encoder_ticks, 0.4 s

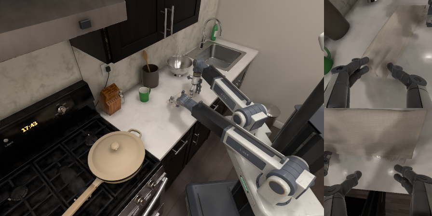R joints 72 94 103 6 -106 65, 219 -613 58, 3 22 -97, -72 -67 -18, 73, tips 0 -46 146, 12 44 147, -12 44 147. L joints -60 86 207 26 -47 21, 379 -543 41, 5 -71 -71, -88 31 -37, 39, tips 0 29 145, 12 -27 147, -12 -28 147. Torso joints 665. Camera 610 447 952, -9 -71 -69, -99 11 2
2867,3117,103,2114,846,2789,73,0,-46,146,12,44,147,-12,44,147,1370,3024,207,2340,1517,2285,39,0,29,145,12,-27,147,-12,-28,147,665

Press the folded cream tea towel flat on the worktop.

2864,3111,103,2112,851,2791,73,0,-46,146,12,44,147,-12,45,147,1370,3021,207,2341,1520,2285,39,0,28,145,12,-27,147,-12,-27,147,665
